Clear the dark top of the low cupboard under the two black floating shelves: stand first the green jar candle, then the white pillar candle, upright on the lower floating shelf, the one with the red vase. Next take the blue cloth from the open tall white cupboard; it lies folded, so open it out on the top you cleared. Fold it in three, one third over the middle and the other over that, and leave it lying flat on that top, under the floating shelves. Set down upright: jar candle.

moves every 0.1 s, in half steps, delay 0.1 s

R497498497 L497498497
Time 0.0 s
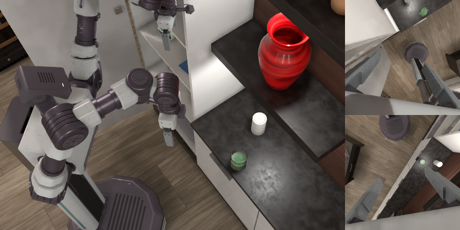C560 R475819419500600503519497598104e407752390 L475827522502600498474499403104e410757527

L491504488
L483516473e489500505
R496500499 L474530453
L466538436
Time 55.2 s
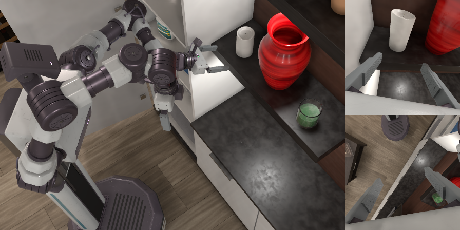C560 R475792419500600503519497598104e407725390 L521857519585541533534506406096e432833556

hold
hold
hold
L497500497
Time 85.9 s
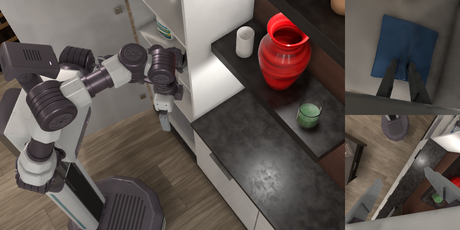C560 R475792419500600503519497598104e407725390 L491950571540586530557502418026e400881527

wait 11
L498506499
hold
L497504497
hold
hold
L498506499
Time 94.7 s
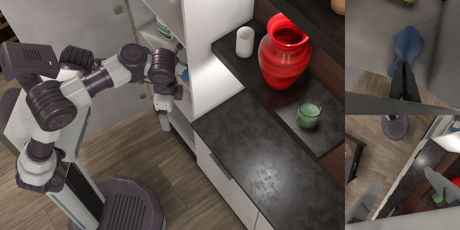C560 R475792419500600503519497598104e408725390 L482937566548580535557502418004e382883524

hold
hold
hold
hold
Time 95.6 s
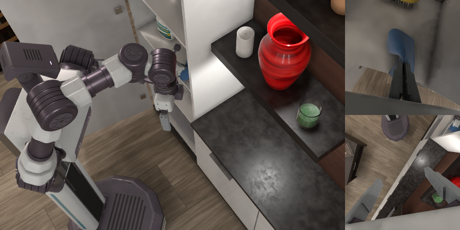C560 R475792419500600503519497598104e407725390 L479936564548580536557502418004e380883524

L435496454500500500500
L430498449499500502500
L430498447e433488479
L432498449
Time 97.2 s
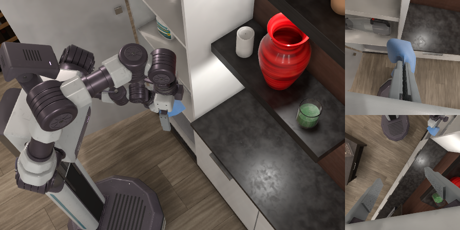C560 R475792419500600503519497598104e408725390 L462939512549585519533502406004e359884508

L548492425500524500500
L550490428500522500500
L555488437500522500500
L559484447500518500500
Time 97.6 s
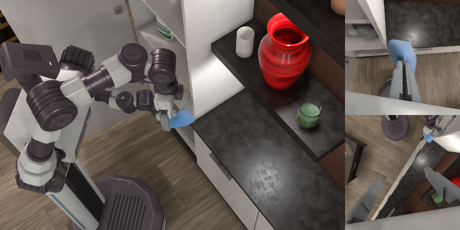C560 R475792419500600503519497598104e408725390 L473938498552585512518503402004e371888508

L562482452498512500500
L567480463
L571478470499502502500
L575476480
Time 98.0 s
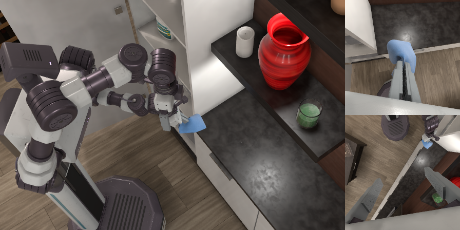C560 R475792419500600503519497598104e407725390 L487934491551585508513502401004e385891504

L574476484499500502500
L577474487
L575472488500498502500
L575472494500498502500
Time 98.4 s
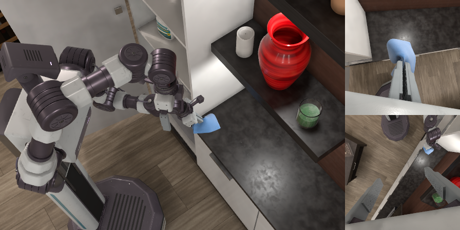C560 R475792419500600503519497598104e407725390 L503930488550586508513502401004e402892498

L575474502500496502500
L574478507498492500500
L576478515500484500500
L575480521500480498500
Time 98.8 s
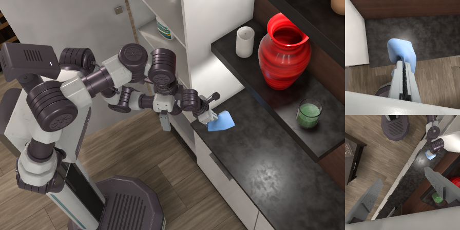C560 R475792419500600503519497598104e407725390 L518926489548587511519502402004e418889494

L572480526501480498500
L555484522500486500500
L536488514500490500500
L516492506
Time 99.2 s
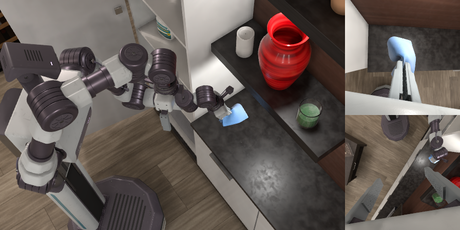C560 R476792419500600503519497598104e407725390 L530923493546587516530502405004e430885494

hold
hold
hold
hold
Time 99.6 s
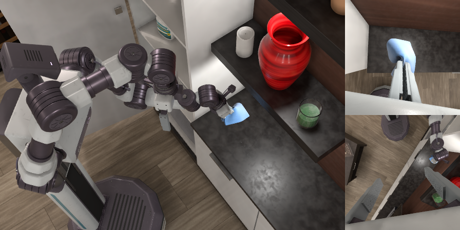C560 R475792419500600503519497598104e407725390 L531923494547587517530502405004e431884494

hold
R497502497 L500500498
R495510497e507512502 L498508499e504508499
R495520497e505524503 L497518497e504520499
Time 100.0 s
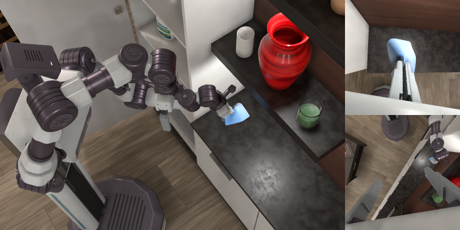C560 R475793419500600503519497598104e407725390 L531924494547587517530502405004e431885494

R496532499e505538505 L496530499e504534499
R498540499e507546502 L498540499e503540497
R498552499e508548500 L498552499e503544495
R497554497e508548498 L498554499e501544494
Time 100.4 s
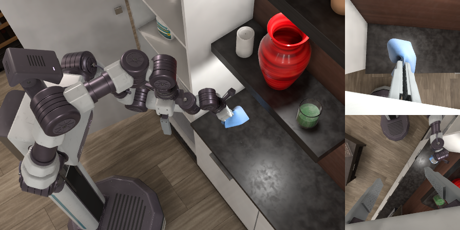C560 R475799419500600503519497598104e407731390 L531931494547587517530502405004e431890494

R495550497e508548498 L498548499e503544495
R495542497e506548501 L498540499e503542497
R495542497e505546503 L498540499e504542499
R495540497e505546503 L498538499e504542499
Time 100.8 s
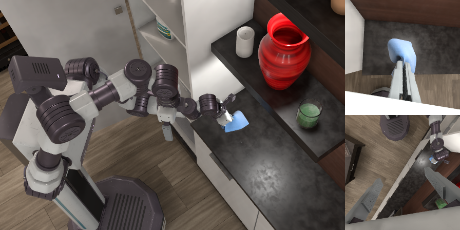C560 R475811419500600503519497598104e408742389 L531942494547587517530502405004e431902493

R496542499e505546503 L498540499e503542497
R498540499e505546503 L498538499e503542497
R497544497e507548502 L498542499e503542497
R497540497e505546503 L498538499e504542499
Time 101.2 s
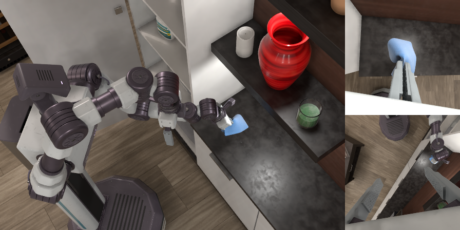C560 R475818419500600503519497598104e408748390 L531949494547587517530502405004e431908493

R496542499e505548503 L498540499e503542497
R496542499e505548503 L498540499e504544499
R496546499e507548502 L498544499e503544497
R497542497e505548503 L498542499e504542499
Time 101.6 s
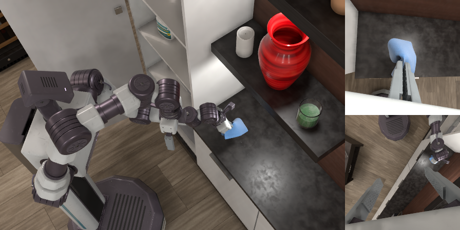C560 R475828419500600503519497598104e408760390 L531959494547587517530502405004e431919494

R497544497e505548503 L498544499e503544497
R497542497e505548503 L498540499e503544497
R496544499e505548503 L498542499e503544497
R496538499e505546505 L498536499e504542499
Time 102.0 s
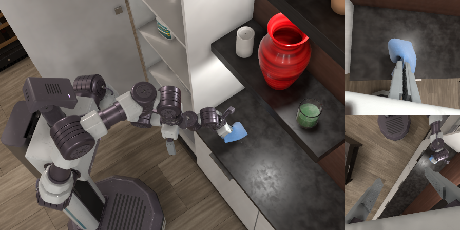C560 R475837419500600503519497598104e408769390 L531968494547587517530502405004e431928493

R496530499e502546508 L498530499e507540502
R498518499 L498516499
hold
R497500497
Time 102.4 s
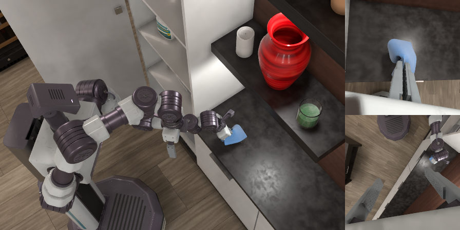C560 R475842419500600503519497598104e407774390 L531973494547587517531502405004e431934494

hold
R495500497
hold
hold
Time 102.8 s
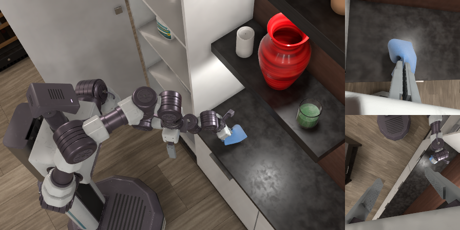C560 R475842419500600503519497598104e407774390 L531973494547587517530502405004e431934494

hold
hold
hold
hold
L499502506
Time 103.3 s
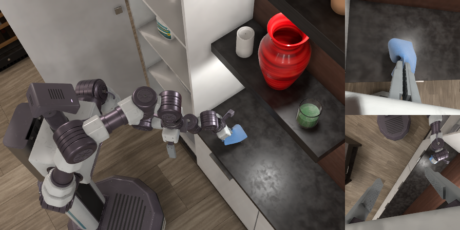C560 R475842419500600503519497598104e407774390 L531973494547587517530502405004e431934494

L502508516501498498500
L502514524
L503516530501498498500
L504516532
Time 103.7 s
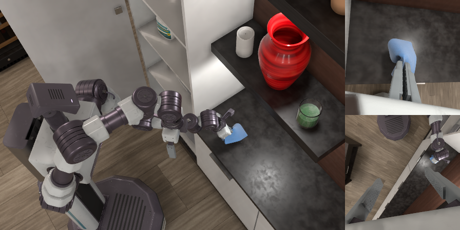C560 R475842419500600503519497598104e407774390 L532975497547586518531502405004e430934494

L504516532501498498500
L504516532501498498500
L506518532501498498500
L505518530500496498500
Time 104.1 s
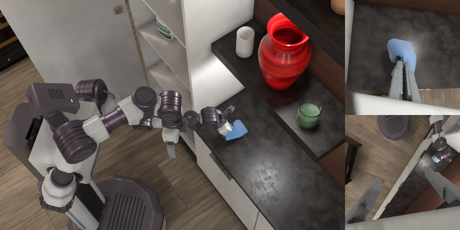C560 R475842419500600503519497598104e407774390 L533979504548586519532503405004e430934494

L504518524
L505518511501498498500
L504520499
L505522486
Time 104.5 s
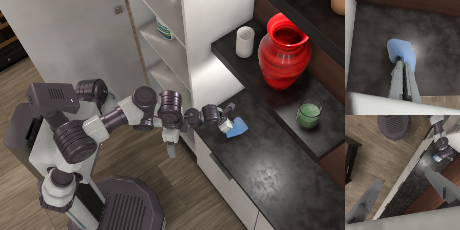C560 R475842419500600503519497598104e407774390 L534983508548585519534502406004e430934494

L505524478
L504526472
L502526473
L502526473
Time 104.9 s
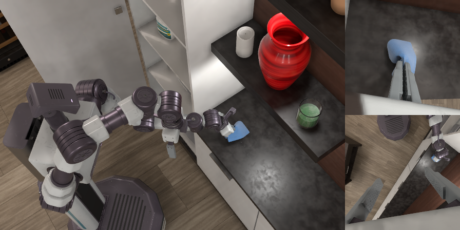C560 R475842419500600503519497598104e407774390 L536988505549585520534502406004e432934492

L504526472
L506526472
L506524474
L504524474
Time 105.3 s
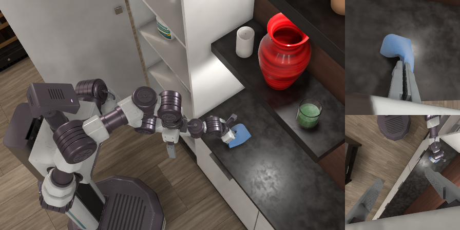C560 R475842419500600503519497598104e407774390 L537994499549585520534503406004e433933489

L502524475
L500526475
L499526480
L495530487
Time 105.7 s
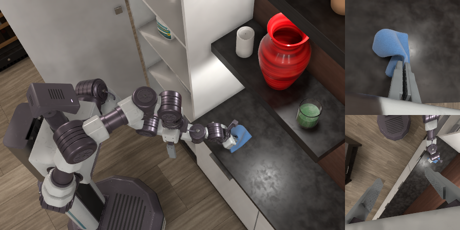C560 R475842419500600503519497598104e407774390 L538999494549585520534502406004e436932485

L493530496
L491526498
L491516498
L493506498
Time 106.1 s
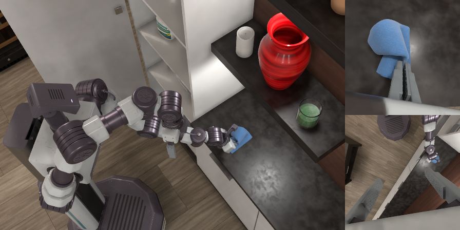C560 R475842419500600503519497598104e407774390 L537999493549585520534502406004e436932484

L496502499
hold
hold
hold
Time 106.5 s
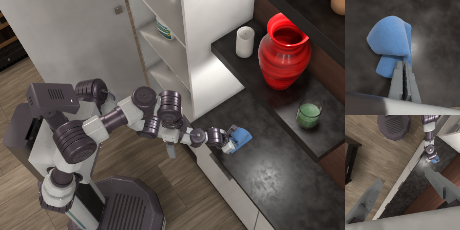C560 R475842419500600503519497598104e407774390 L536999493549585520534502406004e436932484

L498492499500500500514
L498486499500500500528
L498480500
L498474500500500500535
L496468499
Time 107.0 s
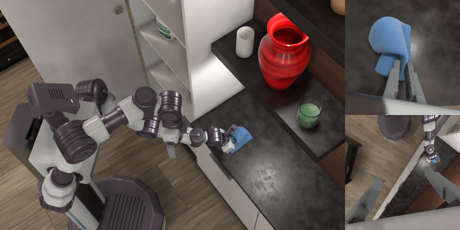C560 R475842419500600503519497598104e407774390 L536999493549585520534502406018e436932484

L495464497500500500523
L496464493
L497468486
L495466479
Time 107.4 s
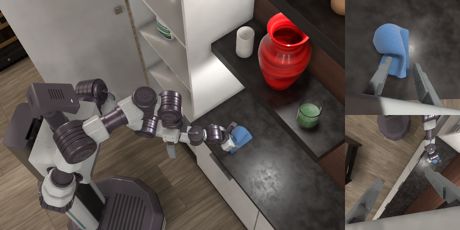C560 R475842419500600503519497598104e407774390 L536998492549585520534502406050e434933485

L493462471498500500500
L489462464
L487468462
L488478466
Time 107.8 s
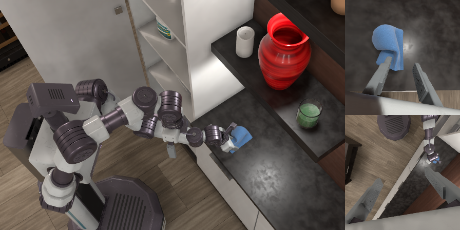C560 R475842419500600503519497598104e407774390 L534991486549585519534501406050e432934485

L492484475
L495492487
hold
hold
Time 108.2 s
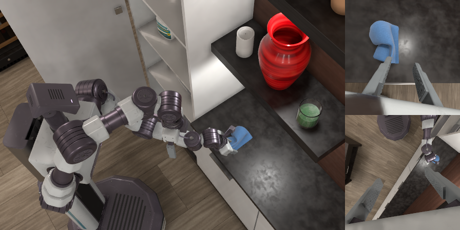C560 R475842419500600503519497598104e407774390 L533989482548585519534501406050e432934484

L516498498496492509490
L532500496492482516500
L542498494491476521500
L535502492491476521500
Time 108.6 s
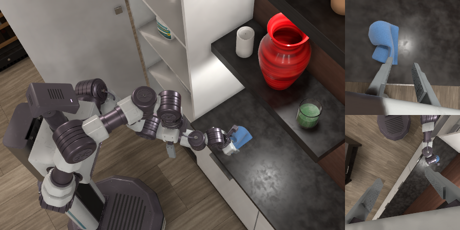C560 R475842419500600503519497598104e407774390 L536989482543588519539501408041e438930481

L523496494493484514500
hold
hold
hold
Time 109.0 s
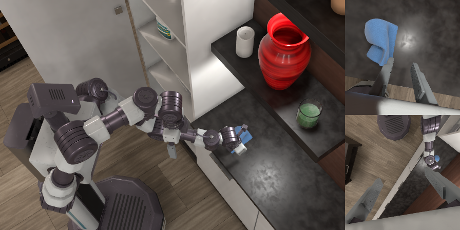C560 R476842419500600503519497598104e407774390 L541990481531593519550502413040e450922476

hold
hold
Re505510505 Le503504497
R498510499e505518505 L498506499e501512498
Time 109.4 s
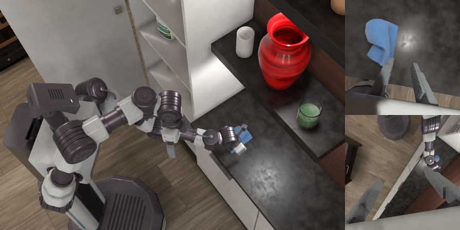C560 R475842419500600503519497598104e407774390 L541990481531593519549502413040e450922476

R496524499e505532503 L496524499e502526500
R496542499e506542501 L496540499e503536497
R497552497e508550498 L498550499e505542497
R499554496e508550498 L500552498e505542495
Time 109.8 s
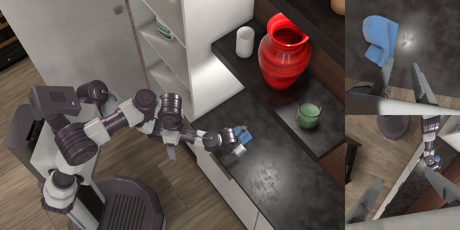C560 R475848419500600503519497598104e407781390 L540996481531593519549502413040e450929475

R497548497e506548501 L500546498e503542497
R496534499e503548505 L498532499e502544500
hold
R496502499
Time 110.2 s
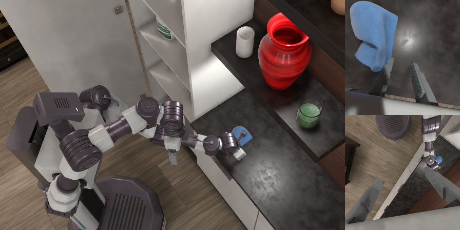C560 R475856419500600503519497598104e407788390 L541999481531593519549501413040e450936475

L498496500
hold
hold
hold
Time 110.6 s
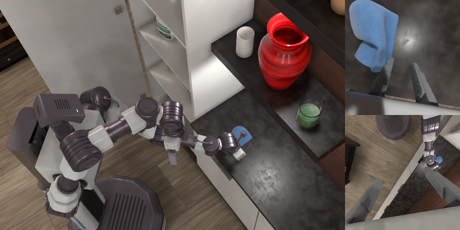C560 R475857419500600503519497598104e407790390 L541999481531593519549501413040e450937476

L498502499
L496508499500500498500
L492510502
L489506507
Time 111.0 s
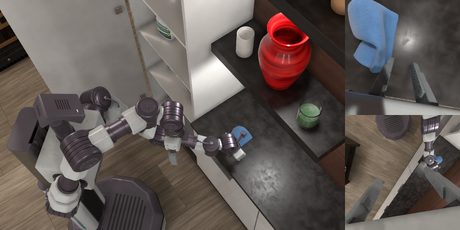C560 R475857419500600503519497598104e407790390 L541999481532593519549501413040e450937475

L489502513
L486500518
L484500520
L484498520
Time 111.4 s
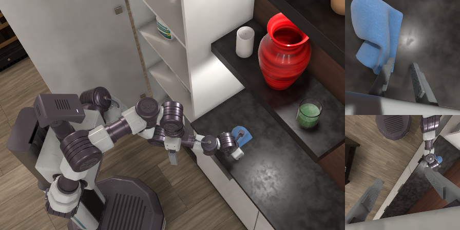C560 R475857419500600503519497598104e407790390 L539999484532593519549501413040e447939477

L484498518
L484498518
L487498513
L490498511
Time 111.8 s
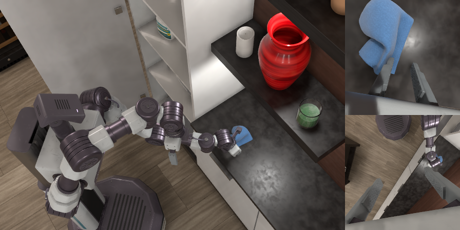C560 R475857419500600503519497598104e407790390 L536999488532593519549501413040e444942480

L495498503
hold
hold
hold
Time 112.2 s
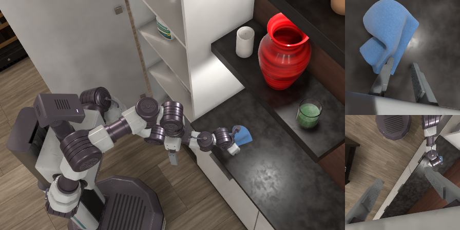C560 R475857419500600503519497598104e407790390 L535999489532593519549501413040e443943481

L500480498
L500462498
L500444498
L496440501500500500515
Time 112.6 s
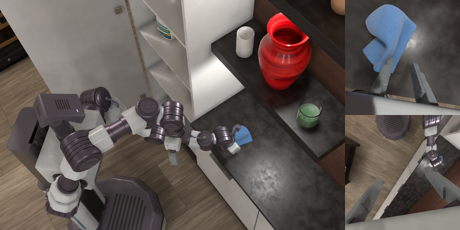C560 R475857419500600503519497598104e407790390 L535999489532593519549501413040e443943481

L493448504500510500500
L486464512502522500500
L479478515502532500500
L476484518500534500500
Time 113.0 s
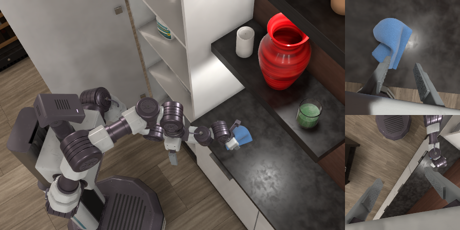C560 R475857419500600503519497598104e407790390 L534993491535593515538501407055e440945486

L476486518500534500500
L476488520500534498500
L477492522501534498500
L478498528501534498500
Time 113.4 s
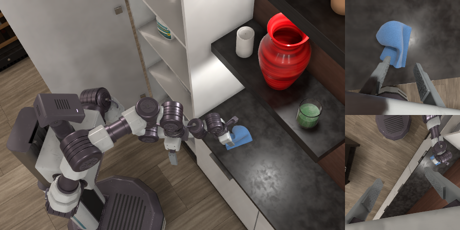C560 R475857419500600503519497598104e407790390 L530991494538592507517501402055e435948487

L479502532500534500500
L480506536500534498500
L478508538500534498500
L479508540501532498500
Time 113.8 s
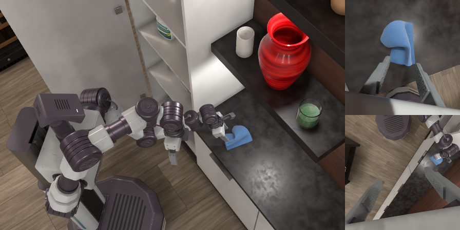C560 R475857419500600503519497598104e407790390 L527993502540592497490501400055e430950481

L481506540502532500500
L482506537500532500500
L484504529500526500500
L486502520500518500500
